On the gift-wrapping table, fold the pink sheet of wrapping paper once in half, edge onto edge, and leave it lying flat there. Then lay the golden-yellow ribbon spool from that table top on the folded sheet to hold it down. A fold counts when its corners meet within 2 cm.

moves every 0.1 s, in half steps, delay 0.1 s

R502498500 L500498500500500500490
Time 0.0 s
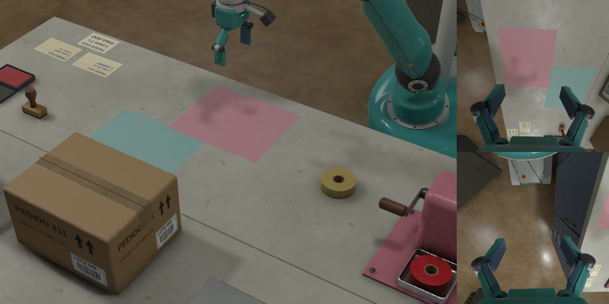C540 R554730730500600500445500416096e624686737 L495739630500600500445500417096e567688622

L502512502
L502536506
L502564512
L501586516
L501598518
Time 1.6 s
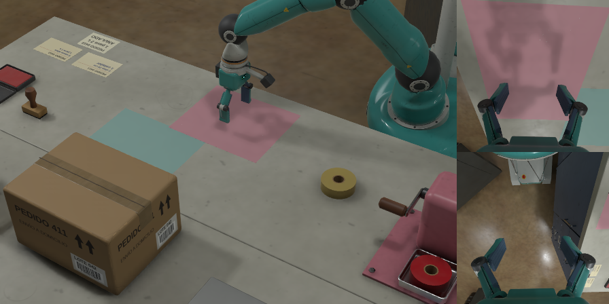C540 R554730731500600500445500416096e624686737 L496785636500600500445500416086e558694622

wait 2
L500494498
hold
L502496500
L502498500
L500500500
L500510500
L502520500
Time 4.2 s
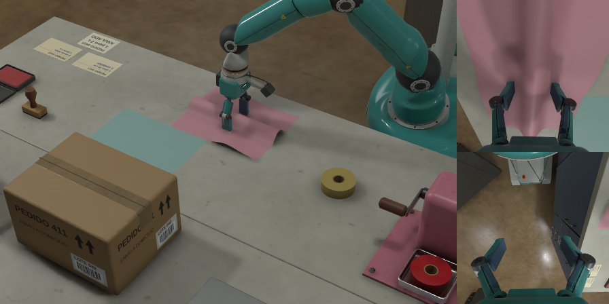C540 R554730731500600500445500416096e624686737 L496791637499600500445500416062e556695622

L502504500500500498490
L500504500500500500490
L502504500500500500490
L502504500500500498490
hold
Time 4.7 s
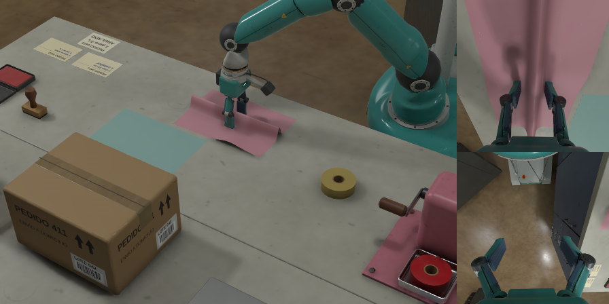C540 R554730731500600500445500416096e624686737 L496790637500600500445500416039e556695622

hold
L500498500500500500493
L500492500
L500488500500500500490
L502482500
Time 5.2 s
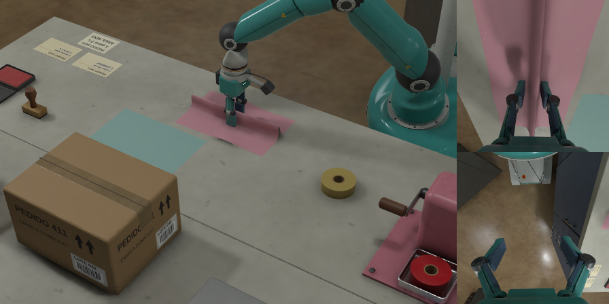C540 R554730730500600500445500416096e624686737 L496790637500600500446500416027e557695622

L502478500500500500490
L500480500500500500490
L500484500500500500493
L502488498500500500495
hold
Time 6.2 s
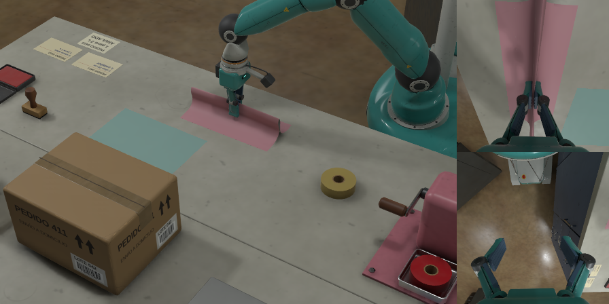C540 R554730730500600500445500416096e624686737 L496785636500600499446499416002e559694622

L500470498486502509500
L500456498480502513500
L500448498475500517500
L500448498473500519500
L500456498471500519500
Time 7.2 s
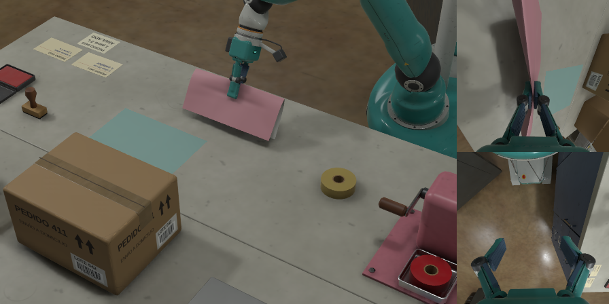C540 R554730730500600500445500416096e624686737 L496772636471584455453446430002e566687629

L502508504473500519500
L504508504473500519500
L506512506473500517500
L511524514479500515500
L517538523486500511500
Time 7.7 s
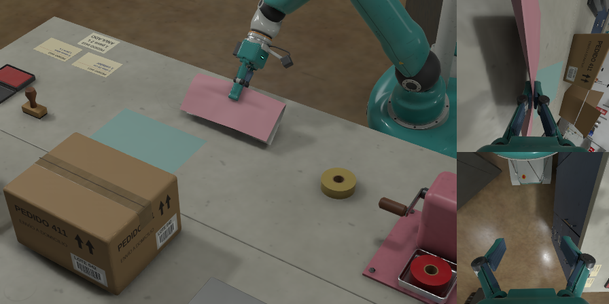C540 R554730730500600500445500416096e624686737 L497776638458565437464424446002e560691637

L519546529492500504500
L521546529
L519540525
L515532519
L508518512
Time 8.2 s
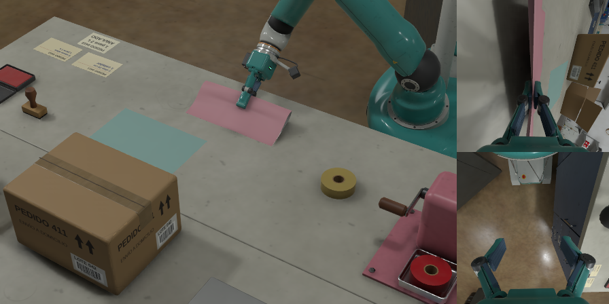C540 R554730730500600500445500416096e624686737 L502788646457562434466421449002e553696646

hold
hold
hold
L498490494500500500516
L496484490500500502524
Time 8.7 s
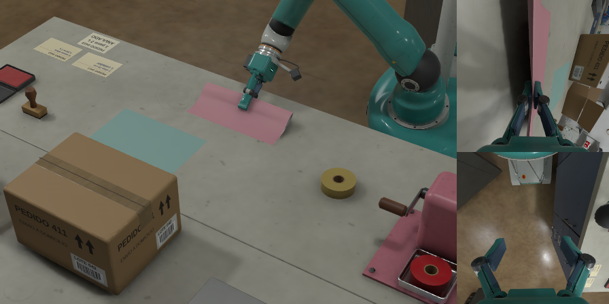C540 R554730731500600500445500416096e624686737 L502788646457562434465421449002e552696646

L496482490
L496484492500500500530
L498490494
hold
hold
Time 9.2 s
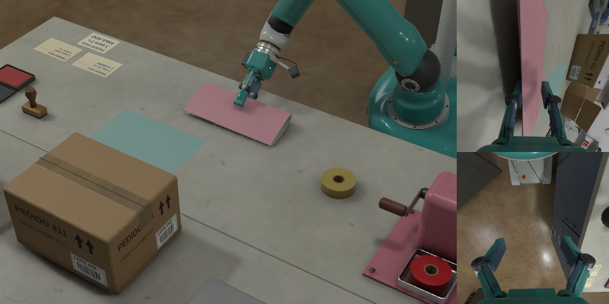C540 R554730730500600500445500416096e624686737 L501785644457562434466421449032e554695644

L502498504
L513496520
L523494535
L532492547
L532492549502500498468
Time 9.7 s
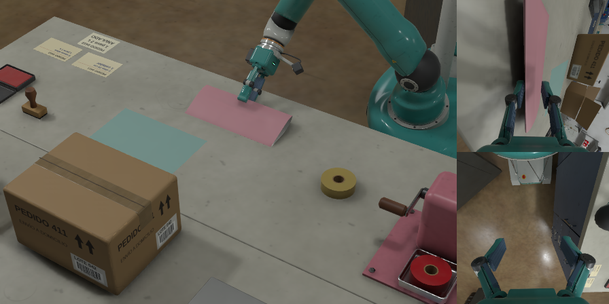C540 R554730730500600500445500416096e624686737 L505785651456561434466421449032e555694648

L516492541510498494500
L497494530520498487500
L483496519527500483500
L474494511529500481500
L470494509531500481500
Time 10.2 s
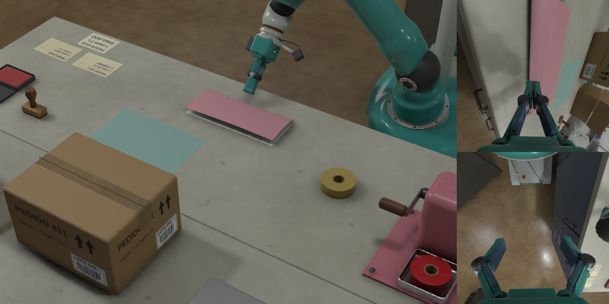C540 R554730730500600500445500416096e624686737 L504784659465577447457437435000e558692646

L470496509531500481500
L470494509529500481500
L470494509529500481500
L470494509531500481500
L470494509531500481500
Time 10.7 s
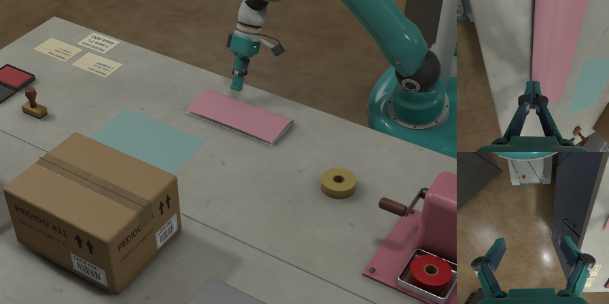C540 R554730731500600500445500416096e624686737 L496783662482594472449467421000e556693639

L470494509531500481500
L472496509529500481500
L474500509527500483500
L476506507521500487500
L482520503514500491500
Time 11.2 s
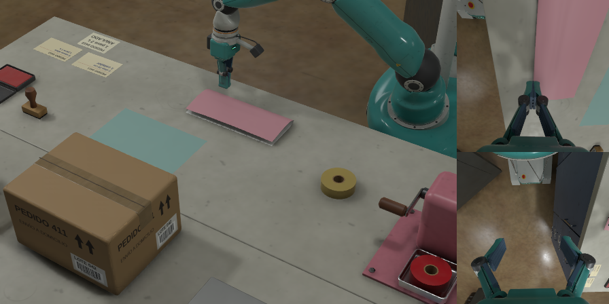C540 R554730730500600500445500416096e624686737 L488783664498600497446497416000e550699637

L488534500
L490536500
L492532498
L496518498
hold
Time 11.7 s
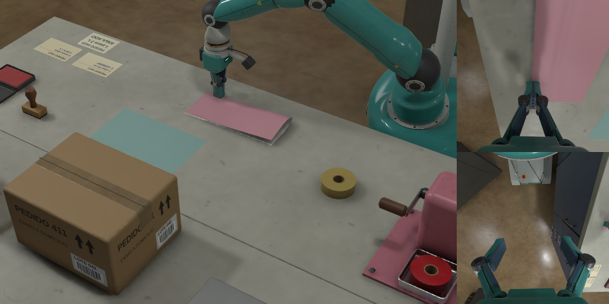C540 R554730731500600500445500416096e624686737 L485791664500600500446500416000e545703637

hold
hold
hold
hold
hold
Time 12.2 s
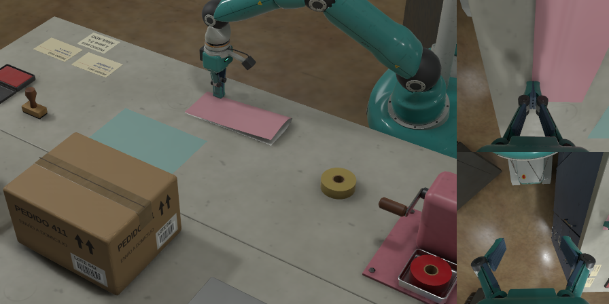C540 R554730731500600500445500416096e624686737 L485791664500600500446500416000e545703637

hold
L506486498
L516468495
L535456485
L557458470
L570472457
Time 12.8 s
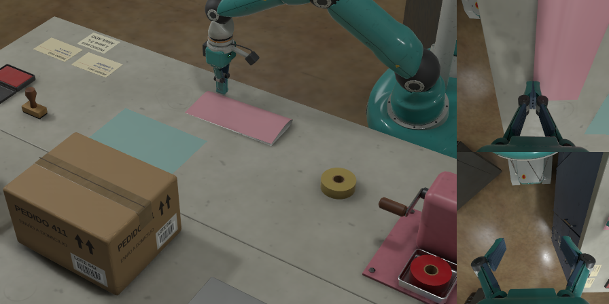C540 R554730731500600500445500416096e624686737 L492783661500600500446500416000e553696633

L576490449
L580498447500502498500
L580498447
L580496449
L576498451
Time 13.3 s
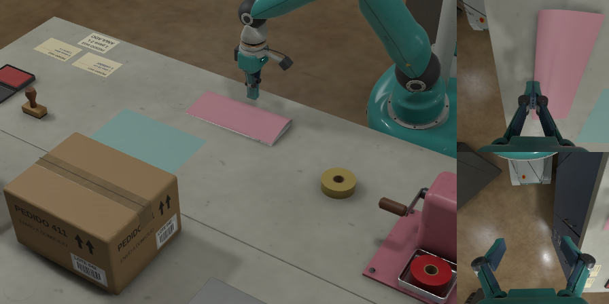C540 R554730730500600500445500416096e624686737 L512783648500600500445500416000e571686623

L562504457
L545512468
L527522477
L515530485
L510532490
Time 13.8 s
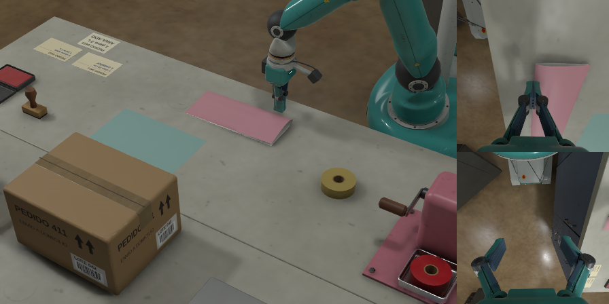C540 R554730730500600500445500416096e624686737 L525787639500600500445500416000e578684619

L506528492
L502514494
hold
L502506498
hold
L502502498
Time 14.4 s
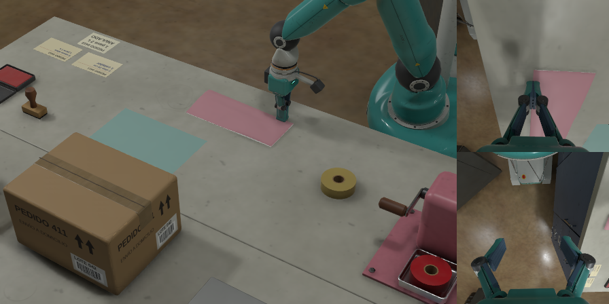C540 R554730731500600500445500416096e624686737 L526791638500600500445500416000e576685619

L502484496
L506462490502500498540
L517448465502500500540
L529448437500500500540
L537466416500500500540
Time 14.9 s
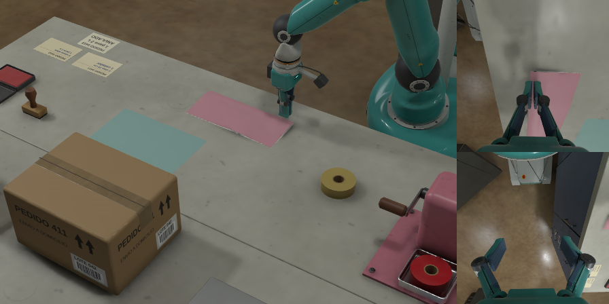C540 R554730731500600500445500416096e624686737 L529781630500600501445501416013e587682617

L540484408500500500540
L542496406498500498540
L542502406498500498540
L542506406498500500540
L542506406498500500527
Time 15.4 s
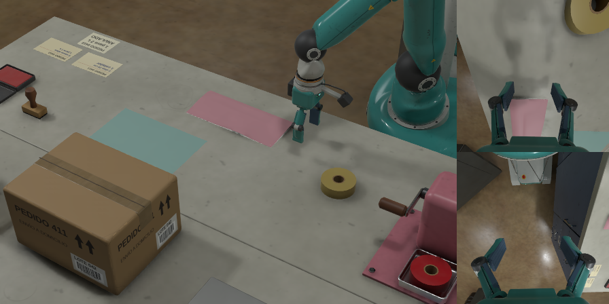C540 R554730730500600500445500416096e624686737 L542781602500600501445501416089e597679618

L542504406
L540504404
L540506406
L537506414
L529504433
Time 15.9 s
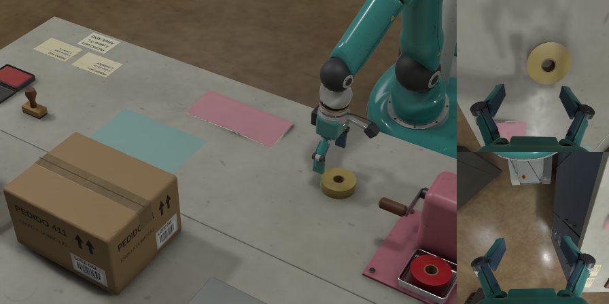C540 R554730730500600500445500416096e624686737 L552782580500600501445501416096e593680618

L520502453
L511500476
hold
hold
hold
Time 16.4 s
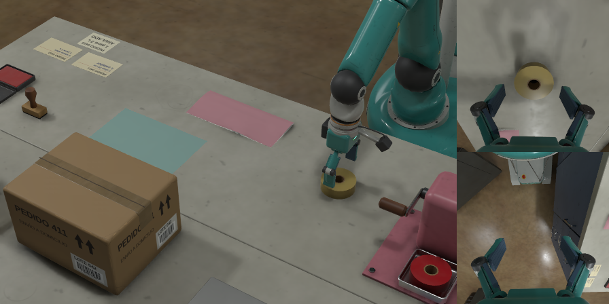C540 R554730730500600500445500416096e624686737 L554783574500600500445500416096e592681616

hold
L500516498
L500532498
L500538500
L498532500
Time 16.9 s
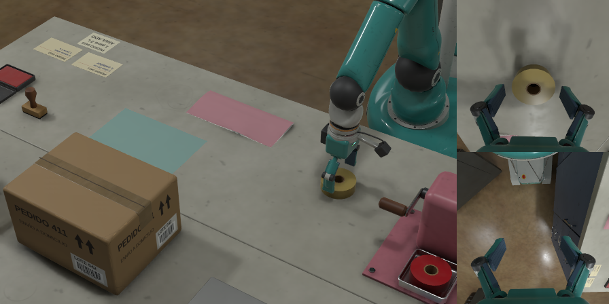C540 R554730730500600500445500416096e624686737 L554789573500600500445500416096e589682613

L500518500
hold
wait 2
L500498500500500500467
hold
hold
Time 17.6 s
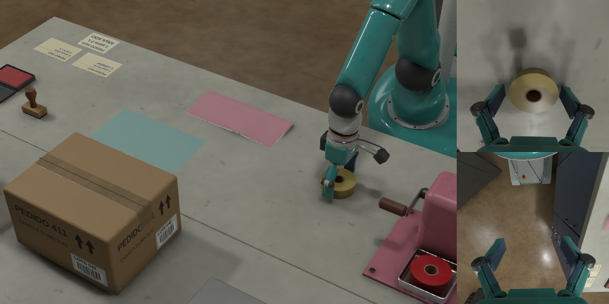C540 R554730730500600500445500416096e624686737 L554791573500600500445500416096e588683612

hold
hold
hold
hold
hold
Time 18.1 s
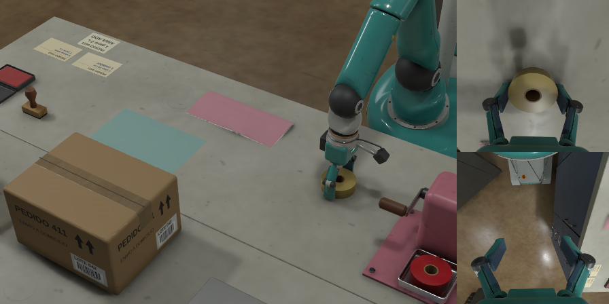C540 R554730730500600500445500416096e624686737 L554791573500600500445500416078e588683612

L500486500
L500464500
L489452514
L468456539
L448470560
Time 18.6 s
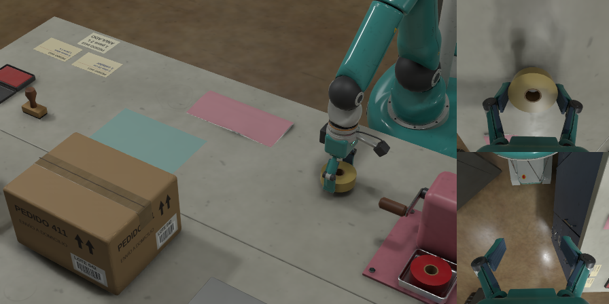C540 R554730730500600500445500416096e624686737 L552784576500600500445500416078e592681616

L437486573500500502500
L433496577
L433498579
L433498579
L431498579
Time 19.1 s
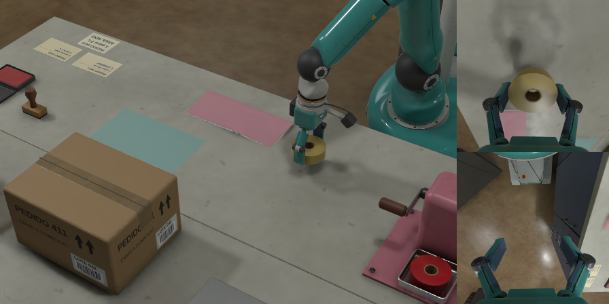C540 R554730730500600500445500416096e624686737 L535781596500600499445499416078e589681615

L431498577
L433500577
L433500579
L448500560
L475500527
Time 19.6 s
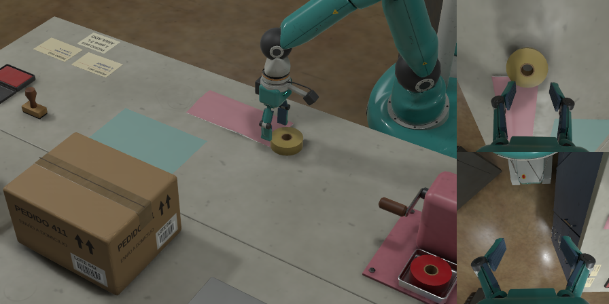C540 R554730730500600500445500416096e624686737 L516781617500600499445499416063e577685616

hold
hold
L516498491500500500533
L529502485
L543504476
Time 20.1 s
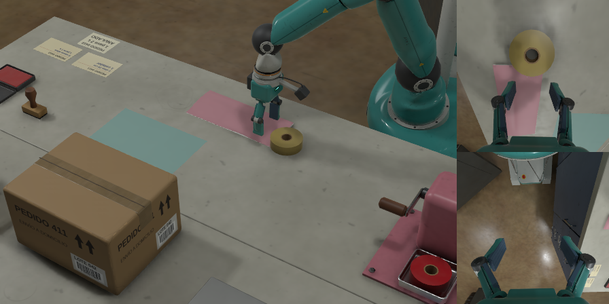C540 R553730731500600500445500416096e624686737 L517782618500600499445499416063e578685616

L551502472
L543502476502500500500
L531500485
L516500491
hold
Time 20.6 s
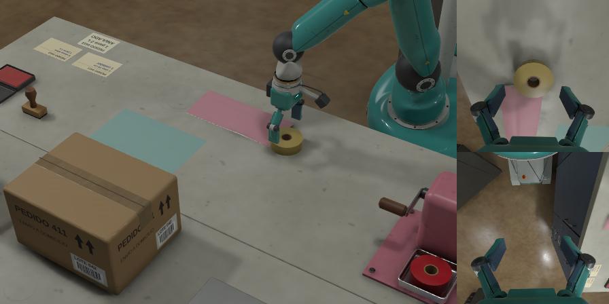C540 R554730730500600500445500416096e624686737 L527783612500600500445500416096e586682615

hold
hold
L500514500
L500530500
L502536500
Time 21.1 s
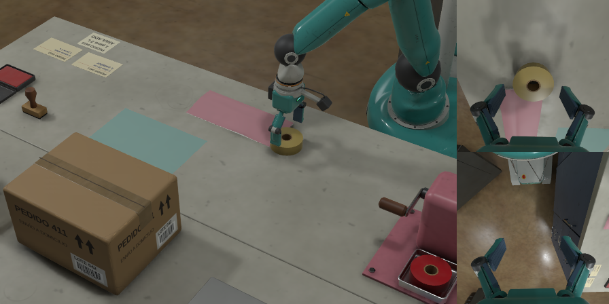C540 R554730730500600500445500416096e624686737 L527788612500600500445500416096e583683615

L500532500
L502518500
hold
hold
hold
L500498500498500500467
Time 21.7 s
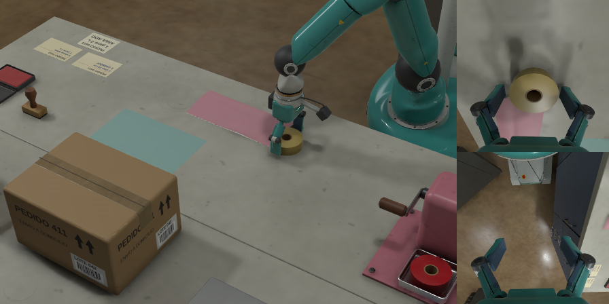C540 R554730730500600500445500416096e624686737 L527791612500600500445500416096e580684614

hold
hold
hold
hold
hold
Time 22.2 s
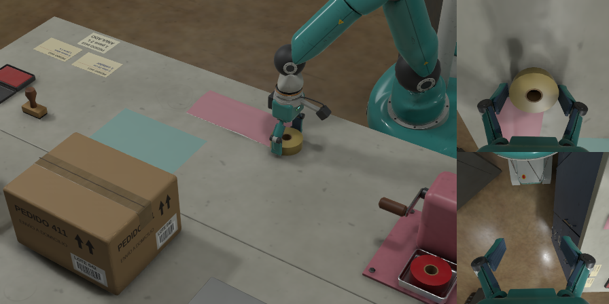C540 R554730730500600500445500416096e624686737 L527791612500600499445499416078e580684614

hold
hold
L500494500
L500476500
L496456502
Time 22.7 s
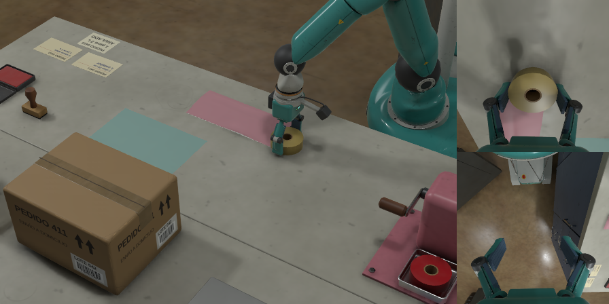C540 R554730730500600500445500416096e624686737 L527790612500600499445499416077e582684615

L475452521
L450462544
L432480559
L427494565
L425498569
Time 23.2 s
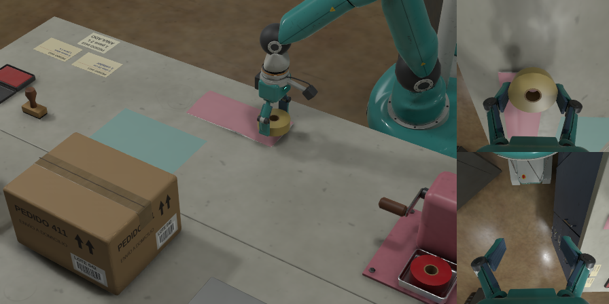C540 R554730730500600500445500416096e624686737 L515782622500600499445499416077e574686617

L427498567
L434506561
L446516548
L469526527
L490534508
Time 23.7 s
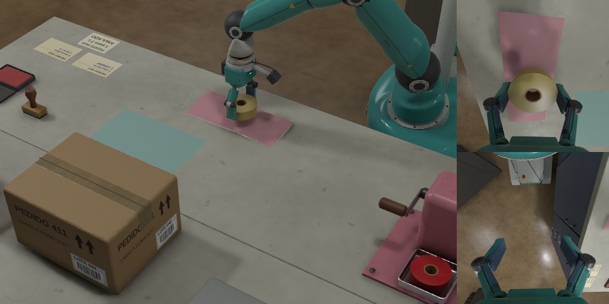C540 R553730731500600500445500416096e624686737 L498784638501600499445499416077e559693623

L500530498
L502522498
L502512498
hold
hold
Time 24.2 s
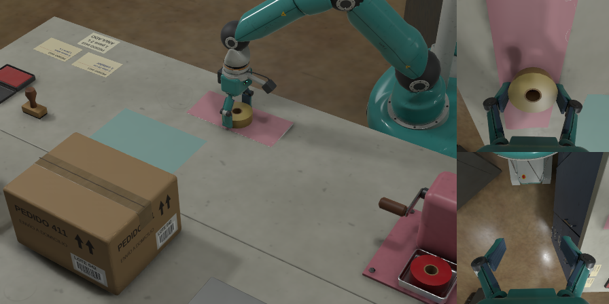C540 R554730731500600500445500416096e624686737 L497791638500600499445499416077e556695623

hold
L502498500500500500519
hold
hold
L500496500
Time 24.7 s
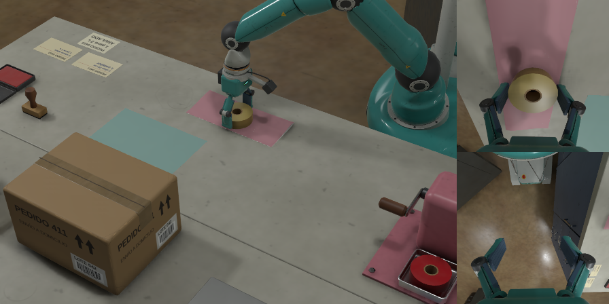C540 R554730730500600500445500416096e624686737 L497791638500600499445499416094e557695623

hold
hold
L502496500
L502480500
L502460500
L506440500502500500500
